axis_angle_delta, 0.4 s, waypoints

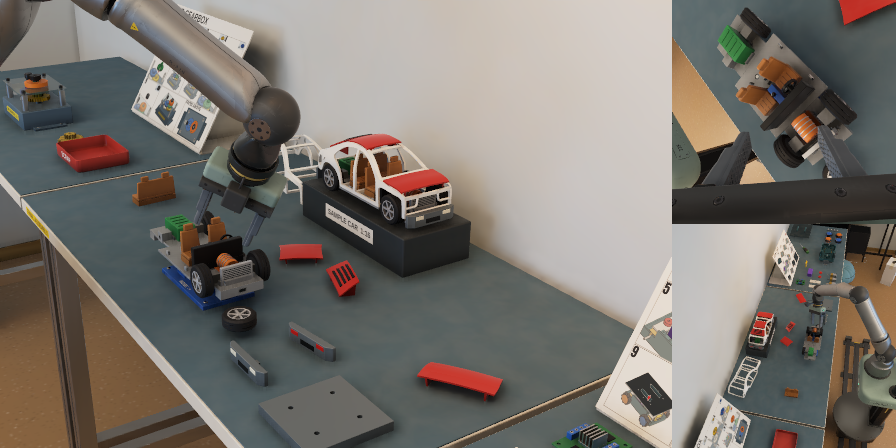R 455 -221 136, -10 50 -86, 71 -57 -41, 68. Base. Camera -83 -1351 671, 50 77 -39, 84 -54 0

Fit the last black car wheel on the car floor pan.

position: -0.3 -3.3 -1.8; rotation: -0.07 0.63 -0.77 37.4
base: 0.0 -0.1 0.0
